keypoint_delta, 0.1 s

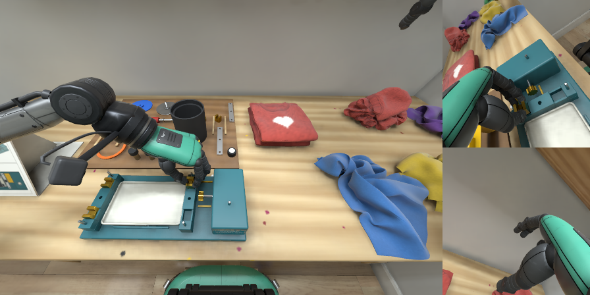R 326 23 371, 9 86 50, 15 -50 85, 86, tips 15 -4 125, 24 97 126, 6 97 126, -10 40 66, -21 39 59. L -69 301 160, 4 100 -5, -100 4 -4, 10, tips 15 -33 124, 24 -57 126, 6 -59 126, -10 -43 56, -22 -41 51. Base. Head 0 34. Camera 375, 0 76 65, 100 0 0

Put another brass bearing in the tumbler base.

R500500501500503495501498503t500500500m500500500r500500500l501500499 L501502502507499494487500493t502487496i499507497m500503498r500500500l500500500 B500500500
